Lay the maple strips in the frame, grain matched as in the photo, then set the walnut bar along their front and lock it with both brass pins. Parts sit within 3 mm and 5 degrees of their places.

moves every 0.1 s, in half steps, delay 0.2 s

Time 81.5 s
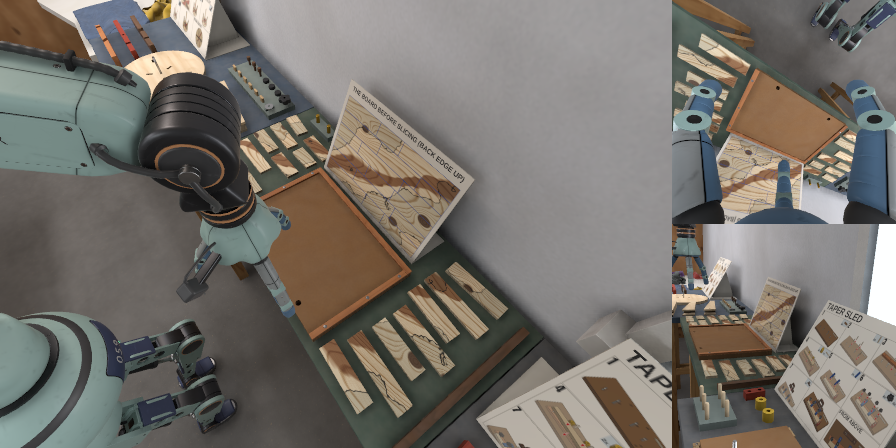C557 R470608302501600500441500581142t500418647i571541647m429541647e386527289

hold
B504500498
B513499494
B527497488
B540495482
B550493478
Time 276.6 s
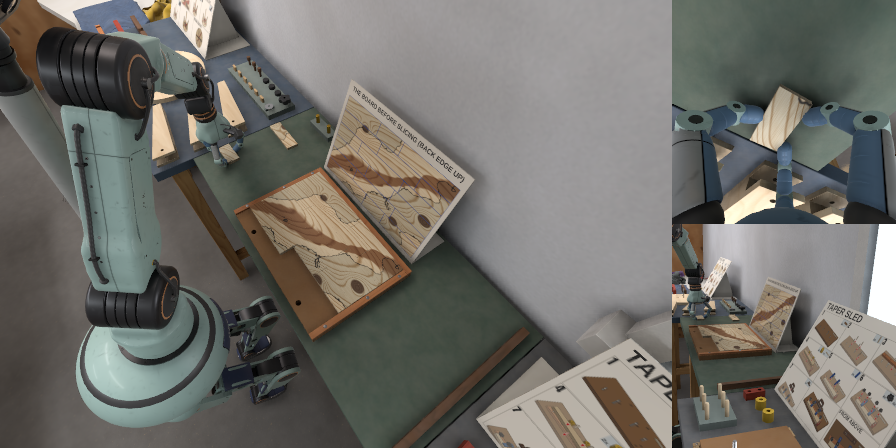C557 R416673425505600504418506443046t500467636i525515634m474516634e421562351

R501502499
R500496500
R500490500
R500482500
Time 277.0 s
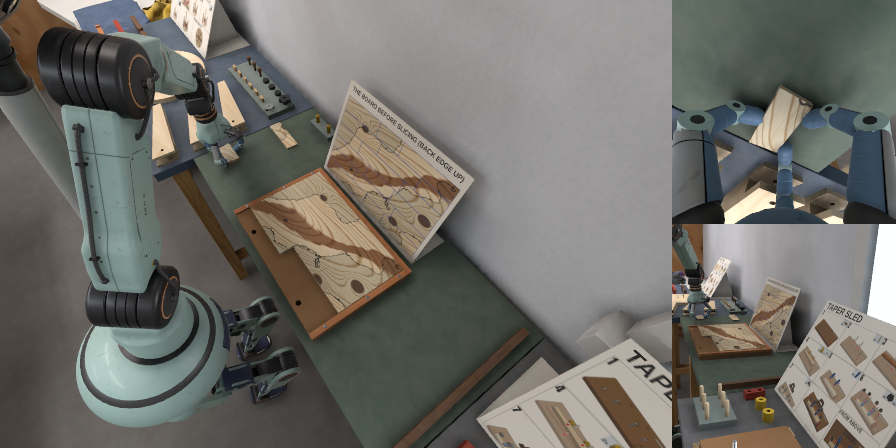C557 R416673425505600504418506443044t500468634i524515632m476516632e421562350

R500476500i499495498m502495498
R500474500
R500476500
R500486500
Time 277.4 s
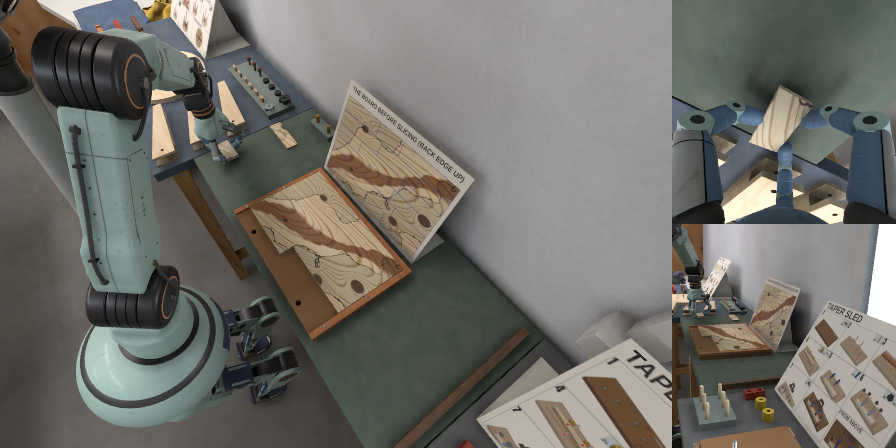C557 R416668425505600504418506443044t500468633i524515632m476515632e421561348

R500496500
hold
hold
R502488496t500506498i499495499m500495499
R507476487500502500500
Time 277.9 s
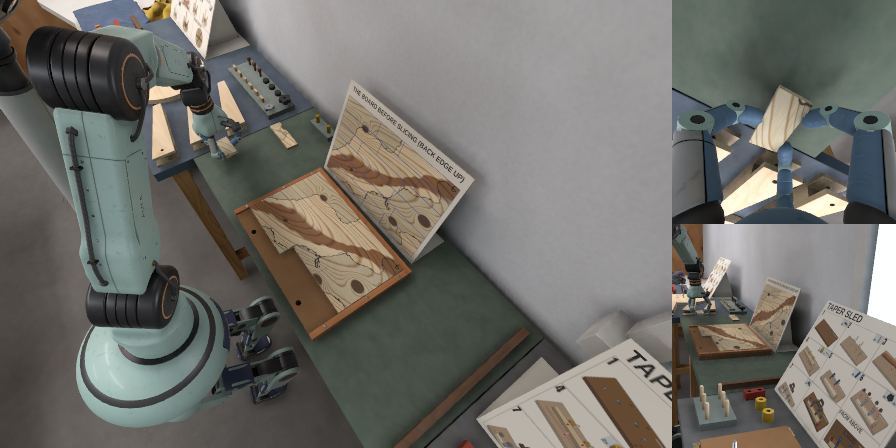C557 R416667425505600504418506443044t500468633i524515632m476515632e421561347

R519474462500504500500
R536478436500512500500
R544486419500536500500
R547494413500560500500
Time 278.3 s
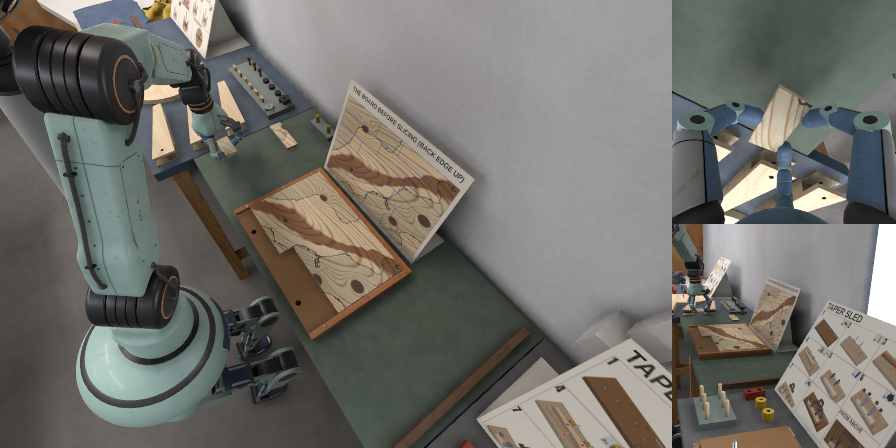C557 R420662417505600504416507447044t500467634i524515632m476515632e422557339

R547498422499578501500
R544500430499590501500
R541500436497594500500
R543500437497594500500
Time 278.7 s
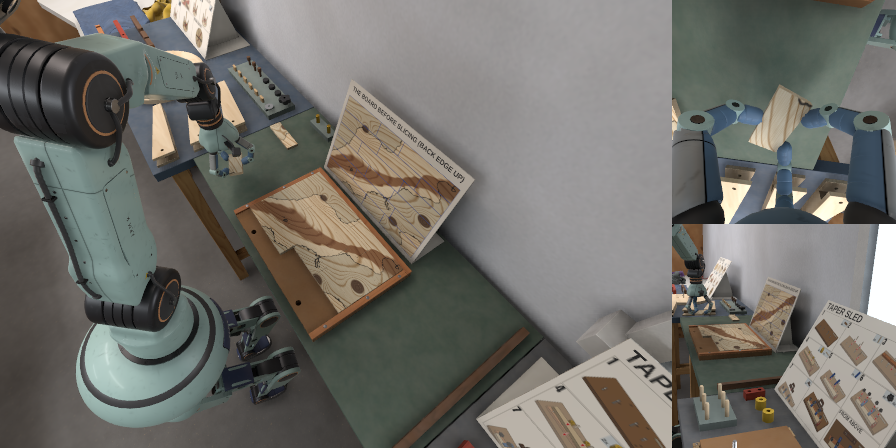C557 R431661398505600501400505507044t500467634i524515632m476515632e424553325

R544500436500594500500
R544500433500592500500
R546498432500592500500
R546498432499592499500
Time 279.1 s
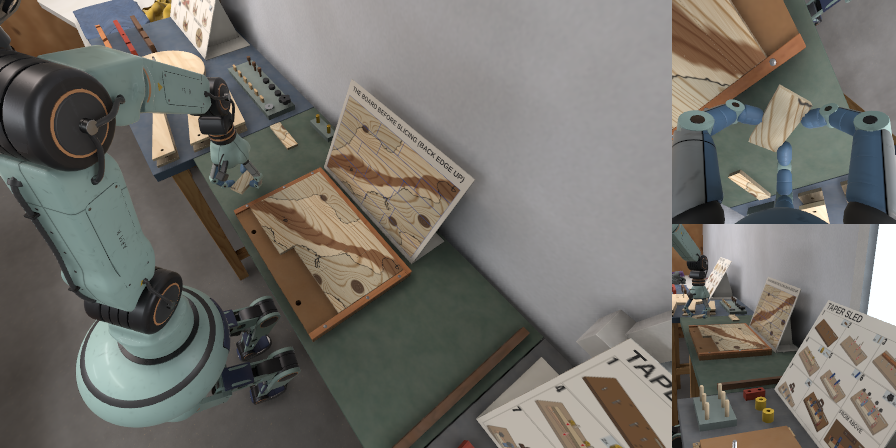C557 R440661386504600498423504564044t500467634i524515632m476515632e423551315

R547500430499592499500
R546502429499592499500
R547500428500594500500
R546500426500592500500
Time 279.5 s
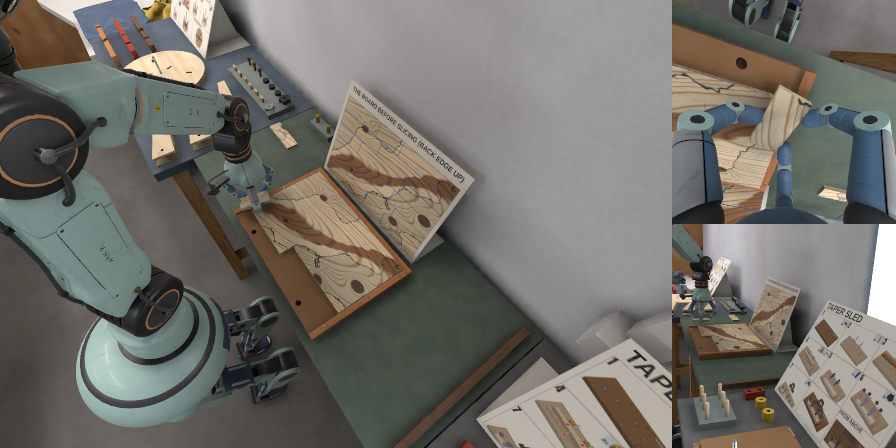C557 R450661371502600496482504598044t500467634i524515632m476515632e420550307

R544500425499594499500
R546500423497592500500
R547500416497588500500
R549500412499580499500
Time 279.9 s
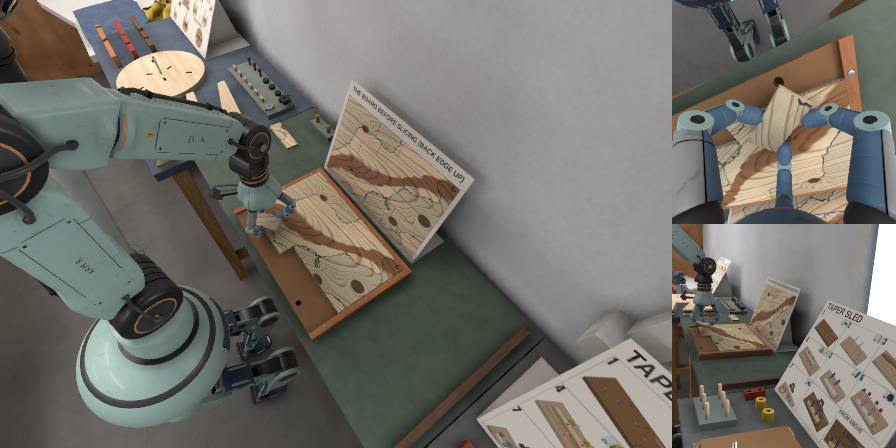C557 R460661354498600497550504587044t500467634i524515632m476515632e414549303

R549504409499558499500
R547512411497534500500
R536520433497516500500
R521524461
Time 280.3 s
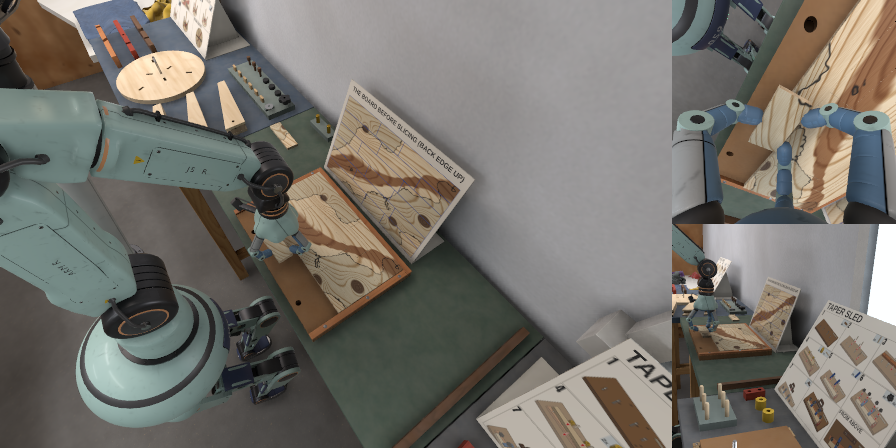C557 R471663333496600498584504555044t500467634i524515632m476515632e409549305

R510520482
R503514494
R501510499
R500510500499498499500
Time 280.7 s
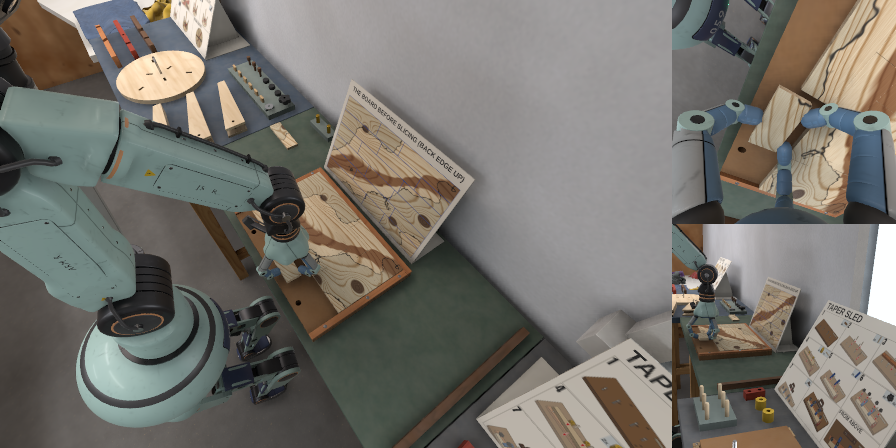C557 R473667329496600497584504554044t500467634i524515632m476515632e412549308

R499510501
R498510504
R497506506
R496504507
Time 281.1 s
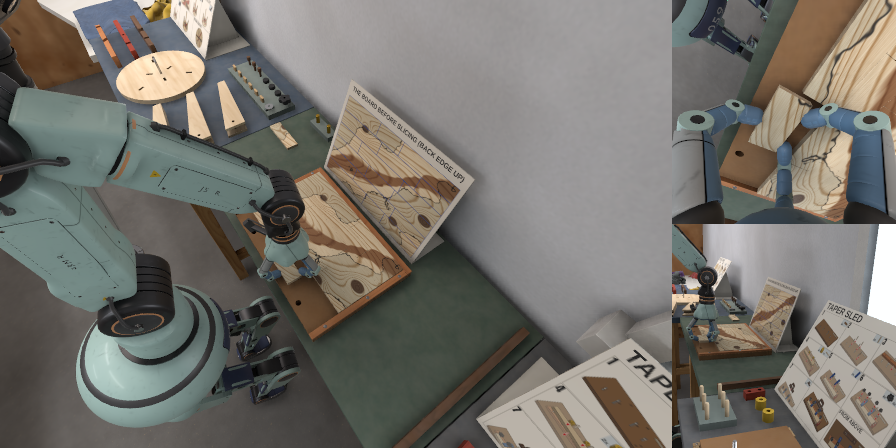C557 R473669330497600497584504555044t500467634i524514632m476515632e413549308

R496506507
hold
R499506501
hold
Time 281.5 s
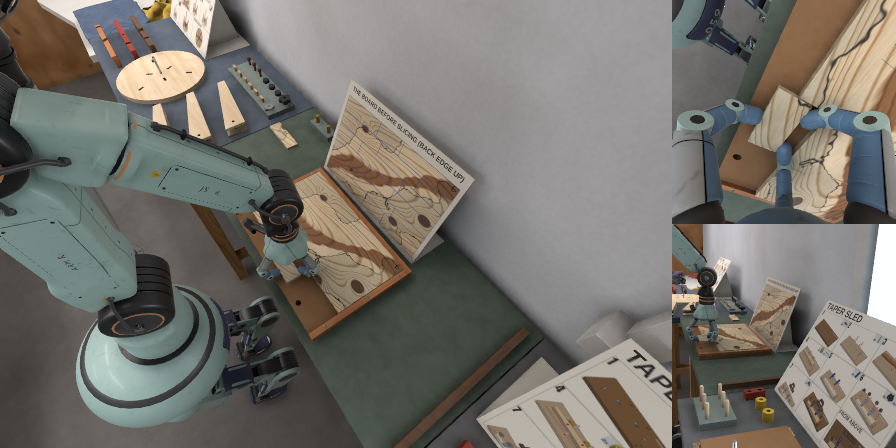C557 R472669331497600498584504555043t500467634i523515631m475514632e413549308

hold
R499504501t500503499i501498500m501498499
R499500501499500499500t500501500i501500500m501500500
R499496501500500497500t500498503i502501500m498501500
R499490501503500494500t500496505i504502502m496502502
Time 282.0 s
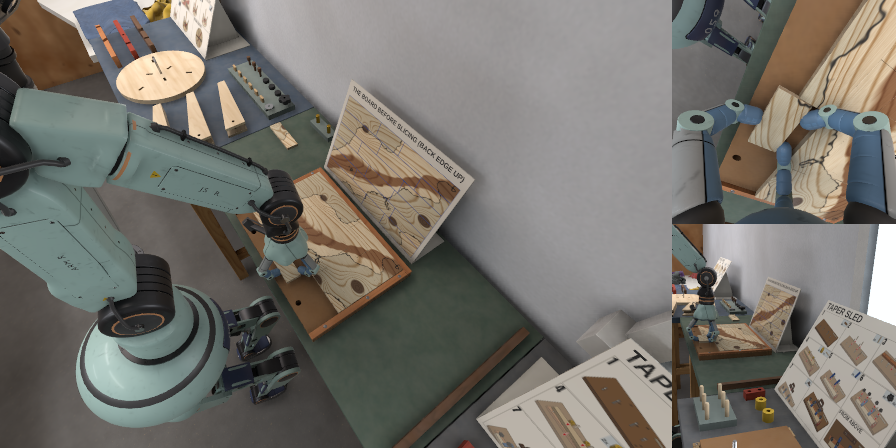C557 R472669331497600498584503555044t500466634i523515631m475514632e413549308

R499488501506500489500t500495506i507504507m493504507
R497488500510500485500t500497503i507503507m493503506
R499490501510500485500t500501499m496502504
R503494506507500487500t500502498i503500502
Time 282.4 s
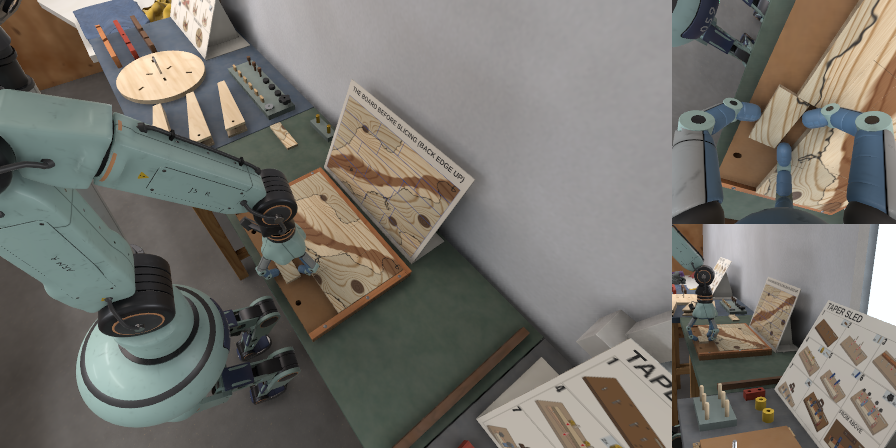C557 R472667331504600502584496555054t500462640i528518635m470517636e406549306

R511498509504500493500
R518500513t500501499
R524500516
R524500516t500499500
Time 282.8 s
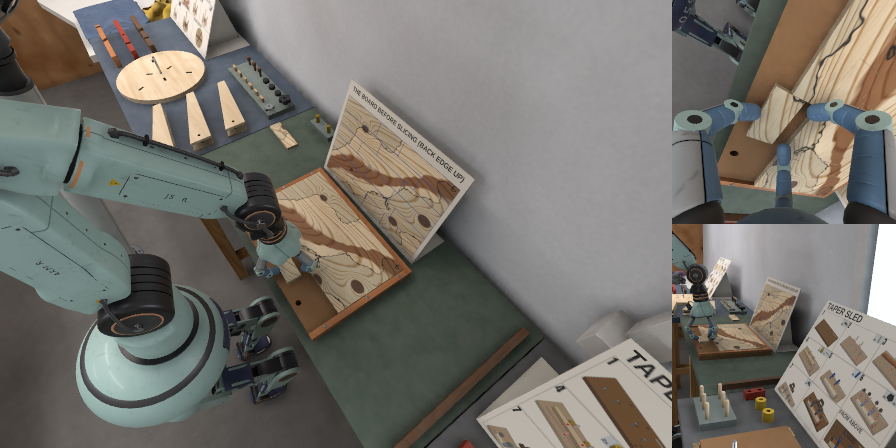C557 R474666332511599507583487554057t500463638i532518638m468518638e404549305

R514502509t500499501
R506500503
R496496498
R492490497
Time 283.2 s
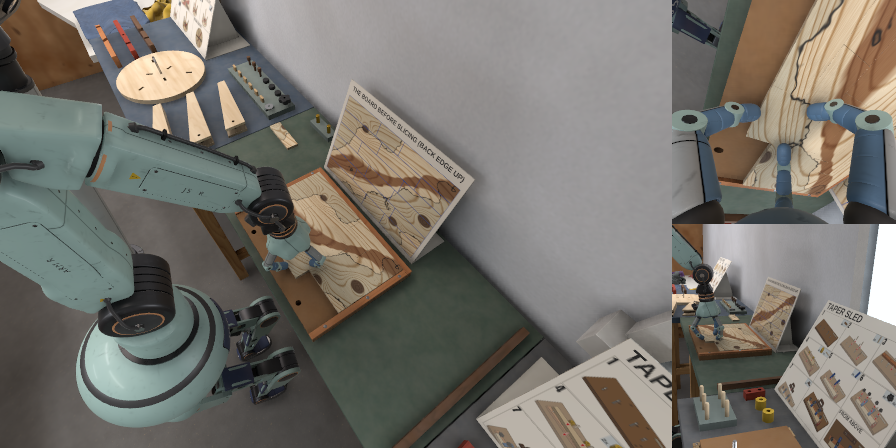C557 R478666335511599507583487554058t500462638i532518638m468518638e408549306

R491478505
R494470525499500501500
R491476558
R491484589
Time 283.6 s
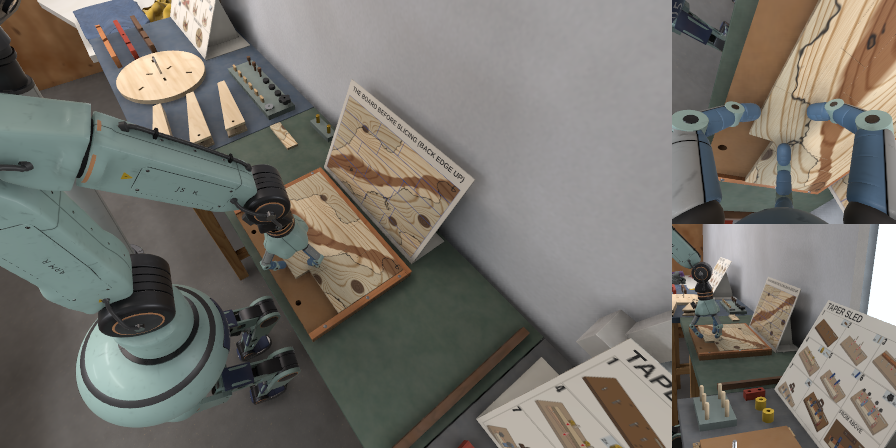C557 R476662336511599507583487554058t500463639i532518638m468518638e405549304

R486492610500500503500
R484500620500500506500
R484502623500500506500
R484502626500500506500
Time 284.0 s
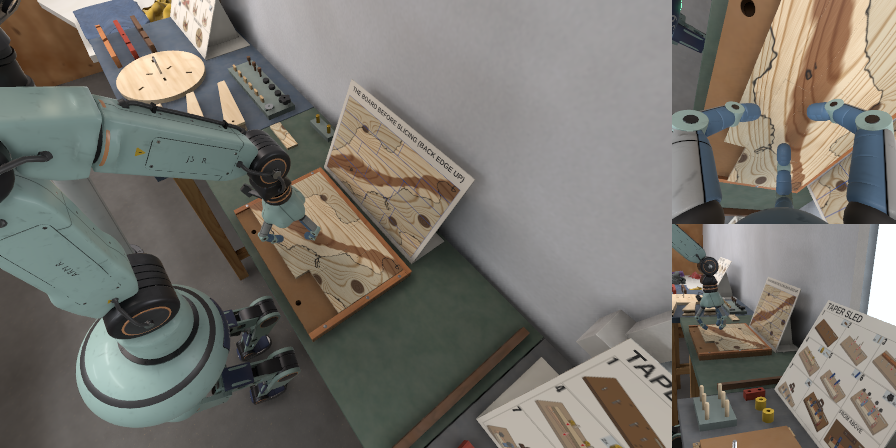C557 R473659359509600505583490554058t500463639i532518638m468518638e415549305

R483502624498500507500
R483502627498500507500
R483502627498500507500
R483502624498500507500
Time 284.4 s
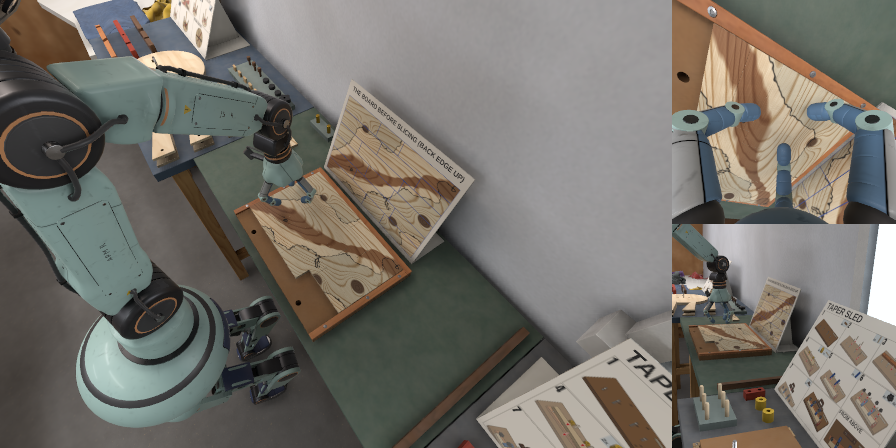C557 R470659382505600503584494554058t500463639i532518638m468518638e428553320

R483502624498500507500
R483502624498502507500
R483502624498502507500
R483502624498500507500
